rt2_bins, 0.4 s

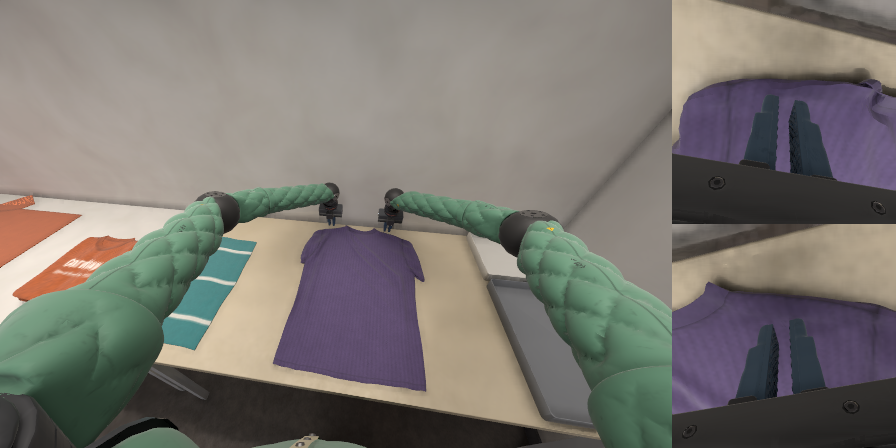R 1008 -132 63, 15 1 -99, 0 -100 -1, 11. L 1015 149 65, 15 -1 -99, -1 -100 1, 11. Base. Camera 155 11 823, 74 10 -66, 13 -99 0

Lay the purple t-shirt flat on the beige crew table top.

0 124 124 108 127 140 128 222 125 133 108 128 142 128 223 128 128 128
